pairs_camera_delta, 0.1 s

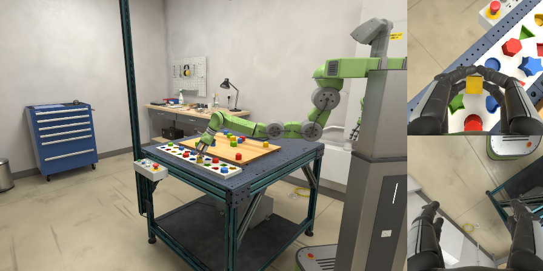R 1105 13 1609, 1 97 25, -99 4 -11, 126, tips 18 -74 147, 18 74 147, -18 74 147, -18 -74 147. L -36 113 1363, -49 84 24, 4 -25 97, 0, tips 18 9 144, 18 -4 142, -18 -23 147, -18 21 147. Base. Camera 523, -1 -97 -25

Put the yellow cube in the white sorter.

R: position x=+0 y=+0 z=+0 rotation rx=+0.0 ry=+0.0 rz=+0.1 | L: position x=+0 y=+6 z=+1 rotation rx=-0.1 ry=+0.0 rz=+0.1 thumb thumb_x=+0 thumb_y=-3 thumb_z=-1 index index_x=+0 index_y=+5 index_z=-3 middle middle_x=+0 middle_y=+21 middle_z=-7 ring ring_x=+0 ring_y=-21 ring_z=-7 | base forward=+0 left=+0 turn_left=+0.0
